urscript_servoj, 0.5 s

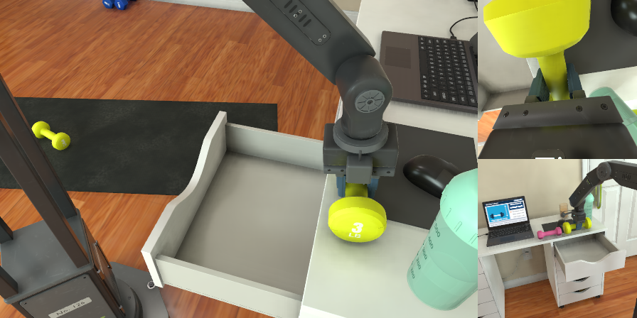R joints 26 78 55 0 37 103, 518 -307 159, 15 -7 -99, 76 -63 16, 31. Camera 192 -555 596, 31 63 -72, 89 -46 -2
servoj([0.4552, 1.3698, 0.9601, 0.0043, 0.6485, 1.8032])
rq_move(171)

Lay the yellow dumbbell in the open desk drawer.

servoj([0.4505, 1.2660, 1.0714, 0.0036, 0.6309, 1.8087])
rq_move(255)
